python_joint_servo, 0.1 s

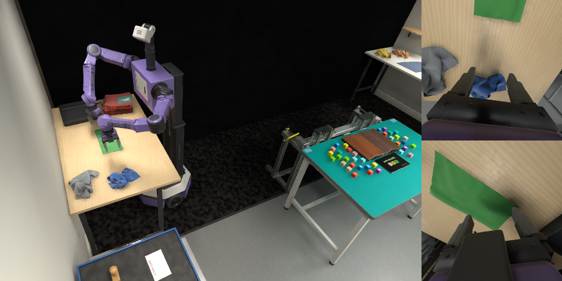R joints 117 25 40 107 -50 -50 34, 448 -102 913, -6 15 -99, 59 -79 -15, 88. L joints 93 59 76 112 58 100 -76, 450 244 956, -7 5 -100, -99 14 7, 70. Torso joints 811. Base. Camera 761 1651 2219, -47 -60 -65, -83 56 8
right.servo_j([2.040, 0.441, 0.696, 1.865, -0.864, -0.877, 0.593])
right.gripper.move(0.088)
left.servo_j([1.628, 1.025, 1.318, 1.954, 1.012, 1.744, -1.328])
left.gripper.move(0.070)
torso.move(0.811)
base.move(0.000, 0.000, 0.000)

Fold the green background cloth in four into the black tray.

right.servo_j([2.093, 0.318, 0.653, 1.883, -0.859, -0.814, 0.828])
left.servo_j([1.646, 1.163, 1.312, 2.053, 1.003, 1.707, -1.366])
